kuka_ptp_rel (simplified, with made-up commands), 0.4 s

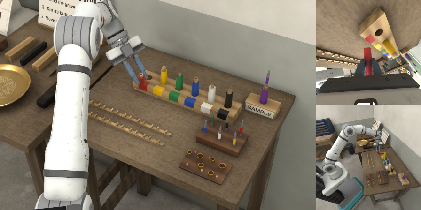R joints 11 46 74 -31 90 -19, 589 -215 88, -51 -42 -75, 36 -90 26, 20. Torso joints 380. Base. Camera -566 -135 1039, 73 -8 -68, -12 -99 -1

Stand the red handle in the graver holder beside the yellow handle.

PTP_REL {A1 -2.49, A2 13.25, A3 -18.64, A4 -14.13, A5 14.66, A6 -23.25}
GRIP(10.4)
